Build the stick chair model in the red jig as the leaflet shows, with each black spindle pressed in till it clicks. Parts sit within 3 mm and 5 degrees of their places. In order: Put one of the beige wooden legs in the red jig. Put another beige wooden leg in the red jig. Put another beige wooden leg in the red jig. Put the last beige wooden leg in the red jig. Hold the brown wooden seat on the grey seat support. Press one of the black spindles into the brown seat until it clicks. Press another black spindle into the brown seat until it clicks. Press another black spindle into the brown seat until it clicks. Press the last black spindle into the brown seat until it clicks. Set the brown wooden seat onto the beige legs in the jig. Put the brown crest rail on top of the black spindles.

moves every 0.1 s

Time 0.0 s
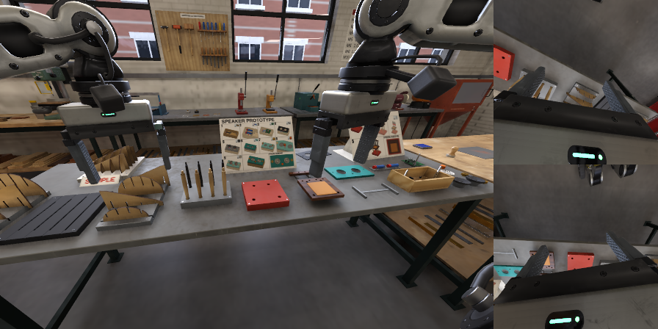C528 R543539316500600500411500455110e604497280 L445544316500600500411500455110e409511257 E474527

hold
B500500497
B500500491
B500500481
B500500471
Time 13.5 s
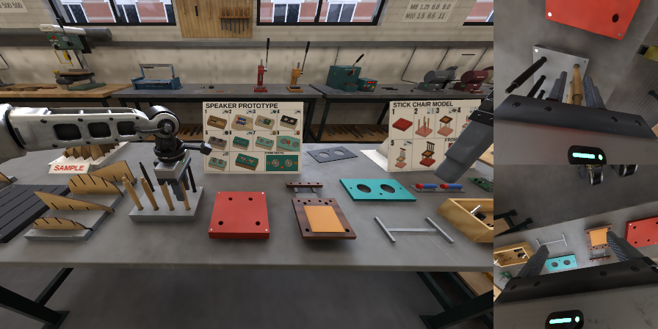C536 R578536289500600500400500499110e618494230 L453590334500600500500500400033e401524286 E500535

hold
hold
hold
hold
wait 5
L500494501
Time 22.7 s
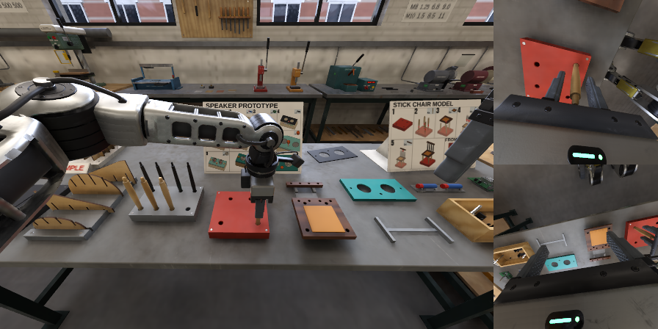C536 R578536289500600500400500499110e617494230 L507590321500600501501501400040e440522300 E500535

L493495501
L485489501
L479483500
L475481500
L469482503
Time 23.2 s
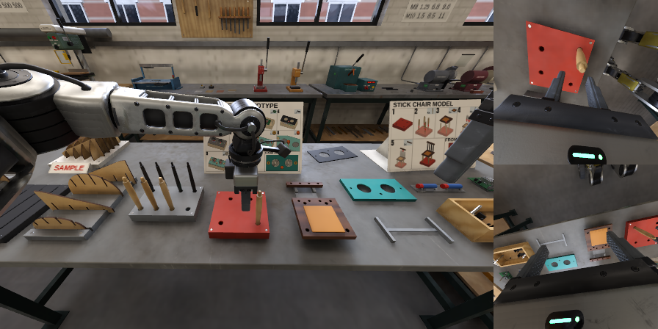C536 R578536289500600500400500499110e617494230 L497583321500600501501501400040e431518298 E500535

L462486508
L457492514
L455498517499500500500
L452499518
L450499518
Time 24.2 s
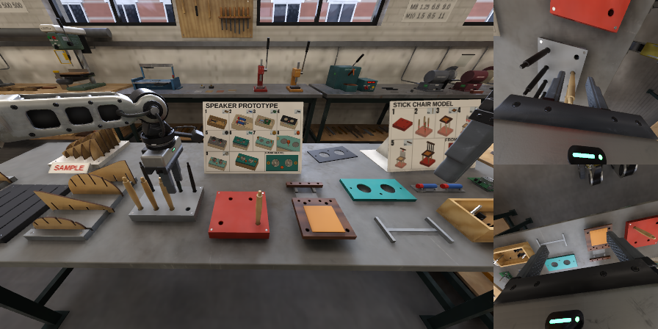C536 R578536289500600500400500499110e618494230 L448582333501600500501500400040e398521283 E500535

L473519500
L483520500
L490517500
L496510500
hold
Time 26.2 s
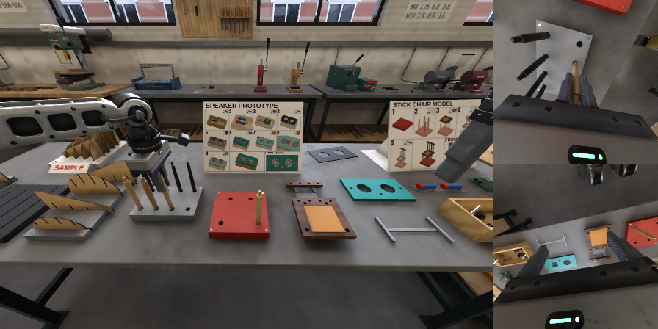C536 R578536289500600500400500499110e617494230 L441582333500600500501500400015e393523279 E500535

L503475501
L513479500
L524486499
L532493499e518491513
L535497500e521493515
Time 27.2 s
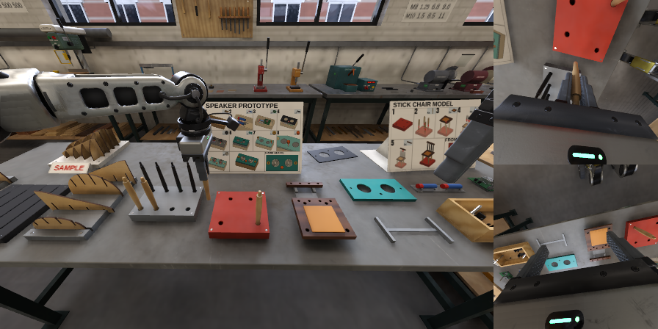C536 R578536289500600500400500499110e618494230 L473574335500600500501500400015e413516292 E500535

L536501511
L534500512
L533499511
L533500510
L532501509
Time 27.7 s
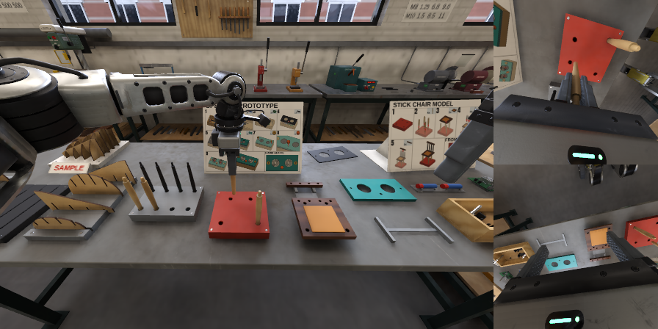C536 R578536289500600500400500499110e617494230 L491574341500600500501500400015e432518298 E500535

L529502509
L526503509
L520509507
L513514504
L506516502
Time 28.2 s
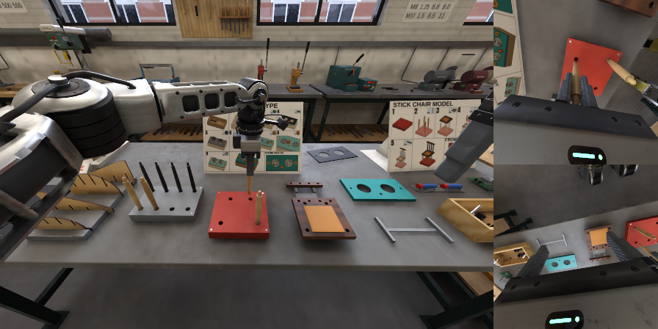C536 R578536289500600500400500499110e617494230 L502579345500600500501500400015e445521300 E500535

L502514501
L500508500
hold
L500500500
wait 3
L501501499
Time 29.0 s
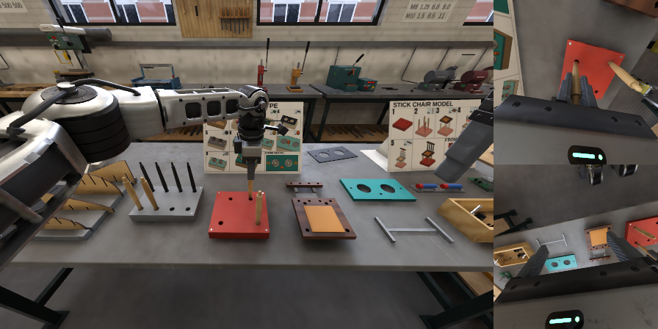C536 R578536289500600500400500499110e618494230 L503582345500600500501500400015e446523301 E500535

L501502498
L501503498
L501503499
L501504500
L500505500
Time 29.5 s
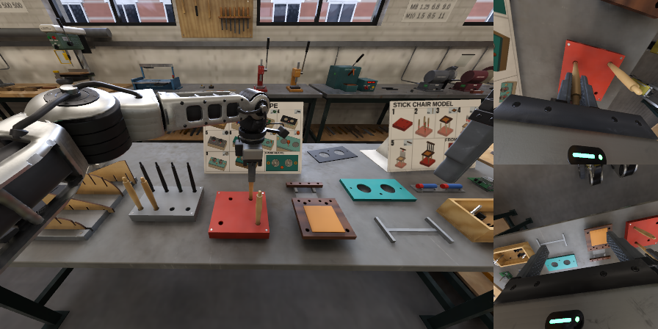C536 R578536289500600500400500499110e618494230 L503583344500600500501500400015e446524301 E500535

L500505499
L500505499
L500505499
L500505499
L501506499499500500500
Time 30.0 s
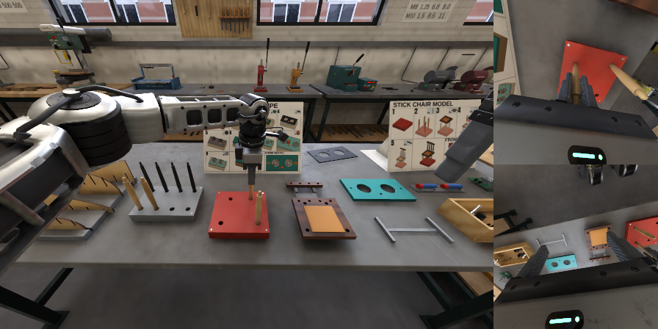C536 R578536289500600500400500499110e618494230 L503586344500600501501501400015e445525301 E500535

L501506499
L500505499
L500506498
L500506498
L500505498
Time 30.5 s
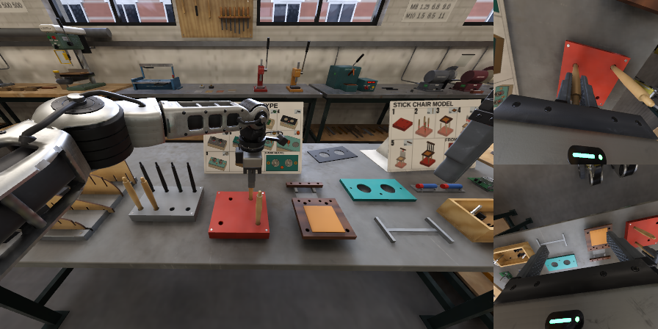C536 R578536289500600500400500499110e618494230 L503589344500600501501501400015e445526301 E500535

L500505498
L500504498
L500504498
L500504498
hold
L500500500500500500500
L500500499499500500500
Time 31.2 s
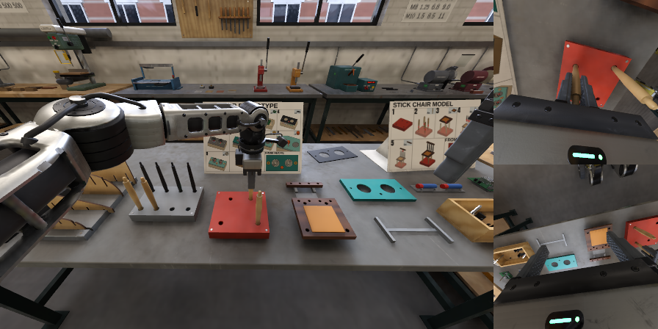C536 R578536289500600500400500499110e618494230 L503590344500600501501501400015e445527301 E500535

hold
hold
hold
hold
L500500499499500500525
L500500498
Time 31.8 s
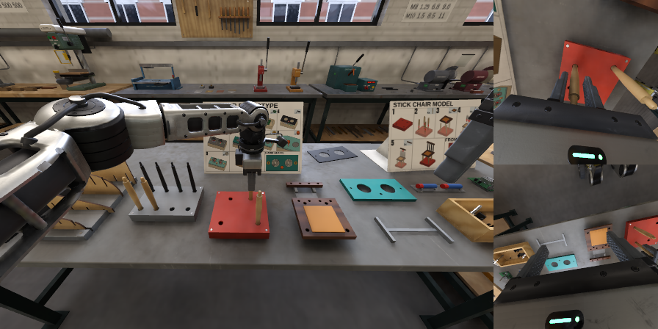C536 R578536289500600500400500499110e618494230 L503590344500600501501501400040e445527301 E500535

L500500499499500500500
hold
hold
hold
L494494501
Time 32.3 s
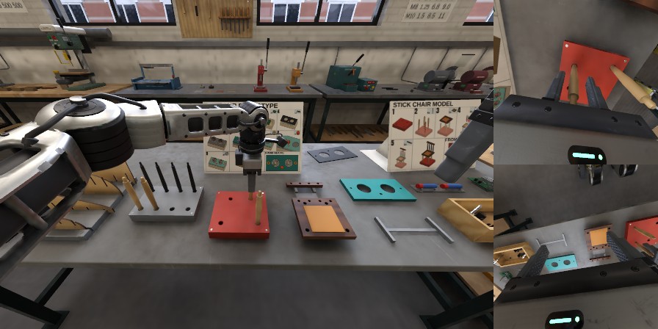C536 R578536289500600500400500499110e617494230 L503590344500600500501500400040e445527301 E500535

L488488501
L482482500
L478481498
L471482495
L464485493
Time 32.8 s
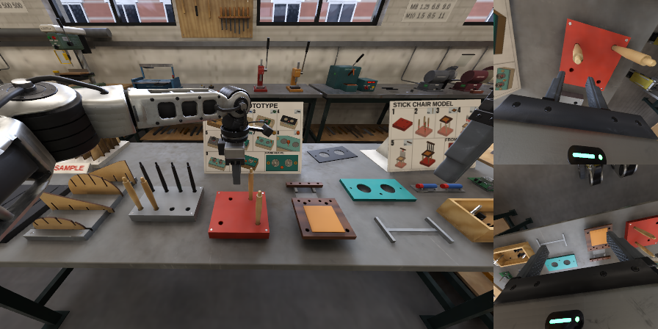C536 R578536289500600500400500499110e617494230 L490581342500600500501500400040e435522300 E500535

L459490490499500500500
L456494487
L452497485
L448499486
L446501489
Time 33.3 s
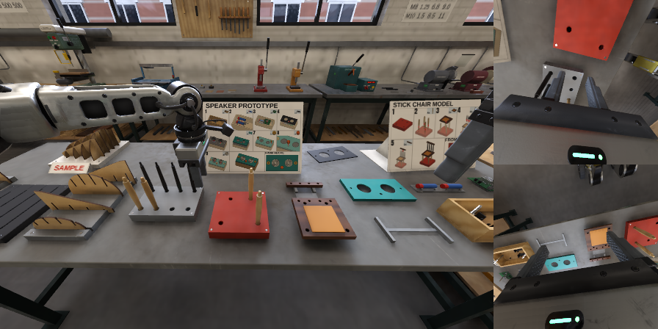C536 R578536289500600500400500499110e618494230 L465578335501600500501500400040e411520291 E500535

L446501494e463500477
L448503497
L451504499499501501500
L453507500
L456509501
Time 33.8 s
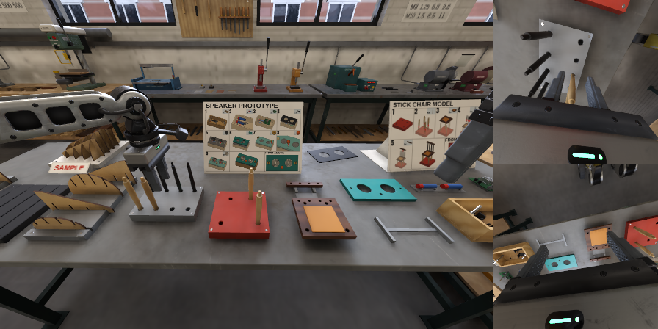C536 R578536289500600500400500499110e618494230 L437581334500600499500499400040e394522279 E500535

L466515499
L478520498
L488521498
L494518499
L498510499
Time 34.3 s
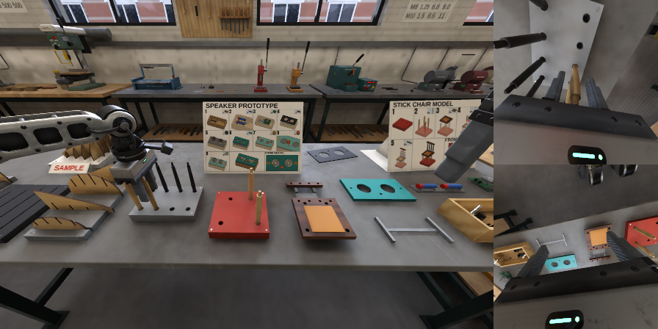C536 R578536289500600500400500499110e618494230 L428590333500600499500499400040e388527275 E500535

hold
L500500500
hold
L500500500500500500460
hold
hold
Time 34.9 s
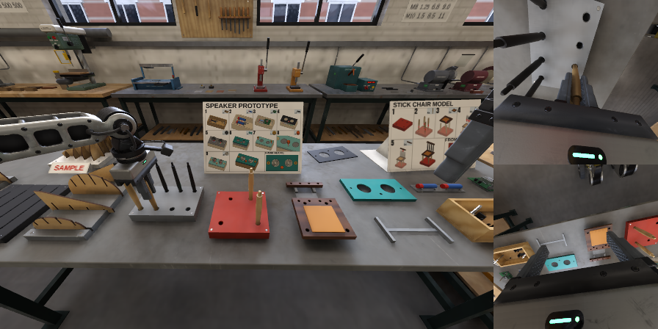C536 R578536289500600500400500499110e617494230 L428590333500600499500499400016e388528274 E500535

hold
hold
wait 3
L500494500
L500487500
L501482500
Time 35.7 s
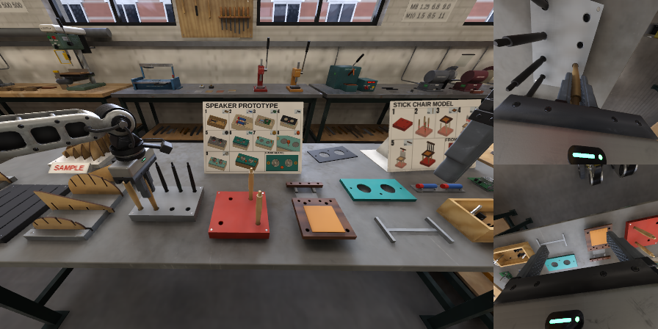C536 R578536289500600500400500499110e618494230 L428588333500600499500499400015e388527274 E500535

L502480500
L501477500e503489501
L503476501e503487500
L511478501
L521483501
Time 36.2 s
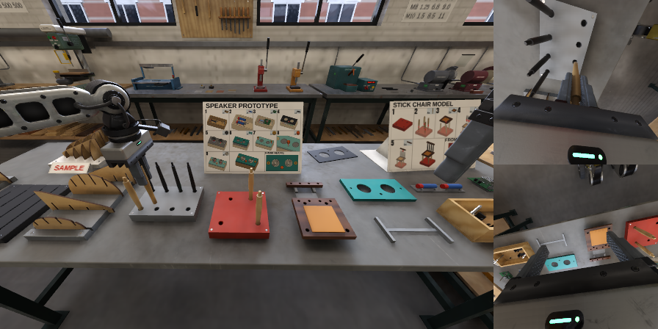C536 R578536289500600500400500499110e618494230 L431576333500600499500499400015e390522275 E500535

L528490501500499500500
L532496501
L535499501
L537500500
L538500499
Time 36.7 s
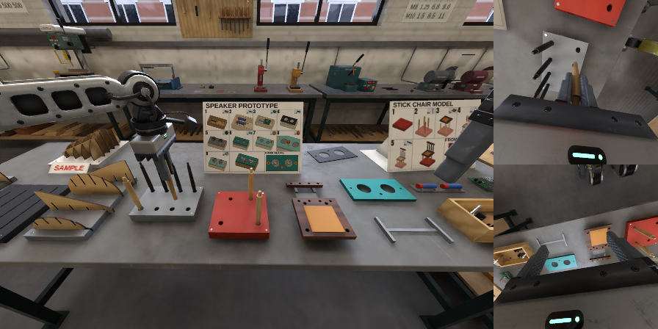C536 R578536289500600500400500499110e618494230 L448573334500600499501499400015e398519283 E500535

L538499498
L538499500
L538500504e526494514
L535500508
L532500513501500499500
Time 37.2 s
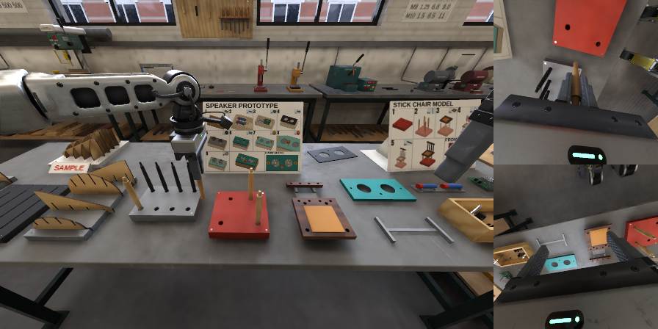C536 R578536289500600500400500499110e617494230 L468573335500600499501499400015e412517291 E500535

L530501515
L528501515
L525503514
L521505514
L515509511
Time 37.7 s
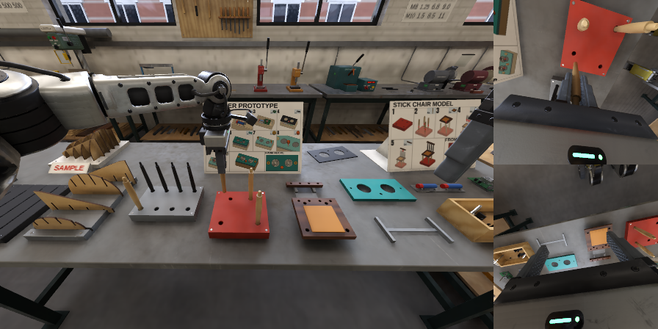C536 R578536289500600500400500499110e617494230 L483574344501600499501499400015e427519297 E500535

L509514506
L504515502
L502513501
L501508500
hold
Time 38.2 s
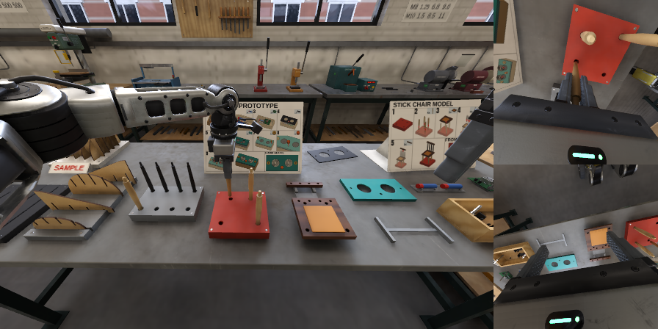C536 R578536289500600500400500499110e618494230 L486581345501600499501499400015e430522299 E500535

hold
hold
L500500499
L501501499
L501502499
L501503499
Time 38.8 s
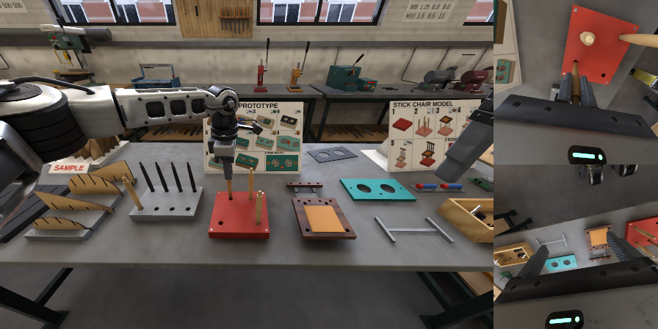C536 R578536289500600500400500499110e617494230 L486581345501600499501499400015e430522299 E500535

L501504499
L500504500
L500504500
L500504500
L500505500
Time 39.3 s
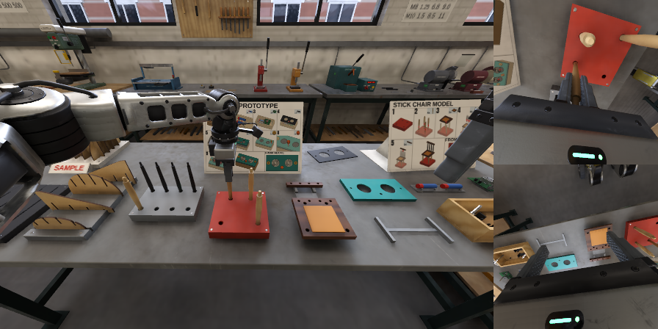C536 R578536289500600500400500499110e617494230 L486583345501600499501499400015e430523299 E500535

L499506500
L499506500
L499506500
L500506500
L500506500500500501500
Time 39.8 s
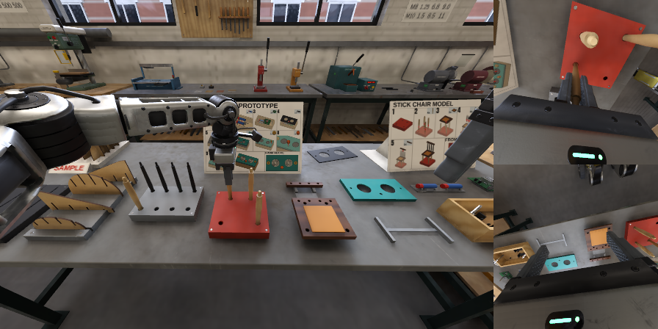C536 R578536289500600500400500499110e618494230 L486587345501600499501499400015e430525299 E500535

L500506500
L500506500
L500506500
L500505500
L500505500
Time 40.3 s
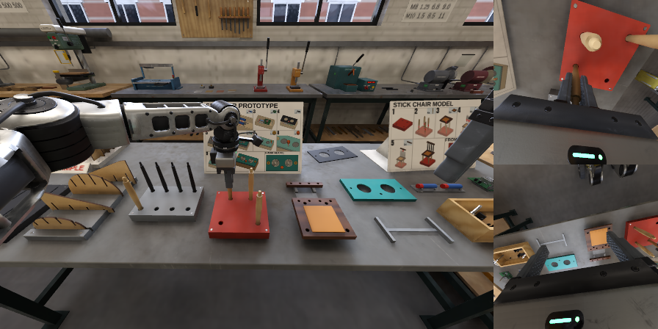C536 R578536289500600500400500499110e617494230 L486590345500600499501499400015e430526300 E500535

L500504500
L500504500
L499504500
L499505500
L500500501
L500500500
hold
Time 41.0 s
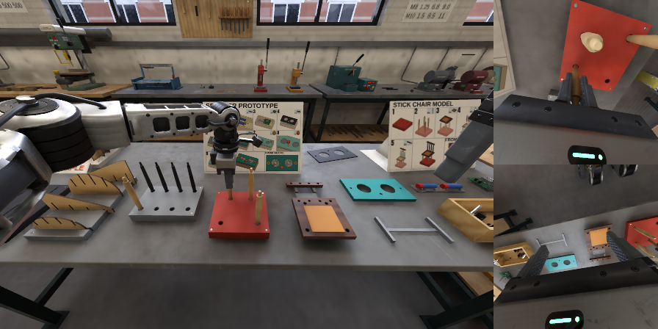C536 R578536289500600500400500499110e618494230 L486590345500600499501499400015e431527300 E500535

hold
hold
hold
L499501500500500500525
hold
hold
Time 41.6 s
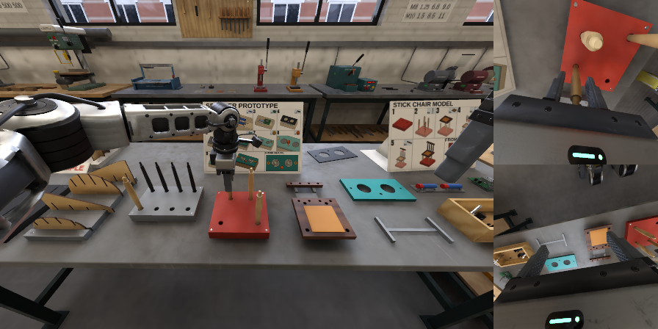C536 R578536289500600500400500499110e618494230 L486591345500600500501500400040e430527300 E500535

hold
hold
hold
L499498500
L495493500
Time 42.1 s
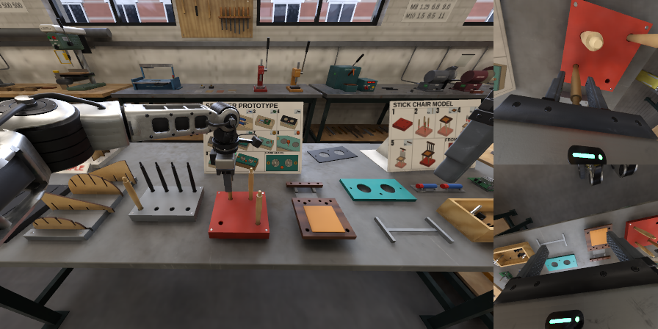C536 R578536289500600500400500499110e617494230 L486590345500600500501500400040e430527300 E500535

L489488500
L482484499
L477482497
L472482492
L468484485
